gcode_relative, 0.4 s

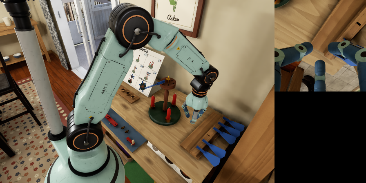R 421 -184 157, 1 0 -100, 5 -100 0, 27, tips 0 -22 147, 19 11 146, -19 10 146. Base. Camera -120 -402 735, 52 59 -62, 74 -68 -2

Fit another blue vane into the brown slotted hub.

G91 G1 X8.1 Y-67.6 Z-54.2 A-0.6 B-1.3 C19.3 S27.9
